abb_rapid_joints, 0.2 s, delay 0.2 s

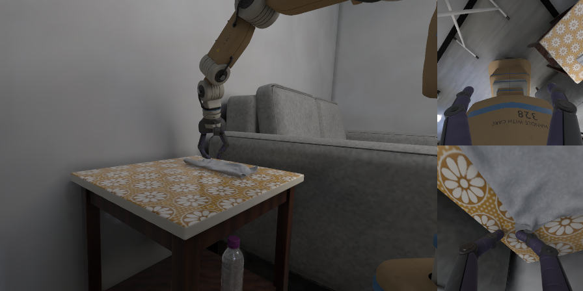R joints -63 129 -8 64 -22 23 113, 326 -731 518, -9 -31 -95, 99 5 -11, 20, tips 0 -19 146, 0 17 147. L joints 170 -11 -104 82 -67 71 -80, 284 -10 919, 0 0 -100, 0 -100 0, 126, tips 0 75 146, 0 -74 147. Torso joints 206. Camera 386 98 650, -9 -99 -11, -100 9 3
T_ROB_R: MoveAbsJ [-62.7,128.8,-8.0,63.6,-21.7,23.2,113.0], vmax, fine, tool0;
T_ROB_R: g_MoveTo 19.5;
T_ROB_R: Set_thumb [0.0,-18.7,146.3];
T_ROB_R: Set_index [0.0,17.4,146.6];
T_ROB_L: MoveAbsJ [170.0,-11.0,-103.9,81.8,-67.3,71.0,-80.4], vmax, fine, tool0;
T_ROB_L: g_MoveTo 126.1;
T_ROB_L: Set_thumb [0.0,74.6,146.0];
T_ROB_L: Set_index [0.0,-74.0,146.5];
Set_torso [206.1];

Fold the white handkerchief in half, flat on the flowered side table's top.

T_ROB_R: MoveAbsJ [-55.5,128.0,-11.7,69.4,-21.3,19.9,107.9], vmax, fine, tool0;
T_ROB_R: g_MoveTo 34.0;
T_ROB_R: Set_thumb [0.0,-22.7,146.3];
T_ROB_R: Set_index [0.0,26.7,147.6];
T_ROB_L: MoveAbsJ [170.0,-10.9,-103.8,81.9,-67.3,70.9,-80.4], vmax, fine, tool0;
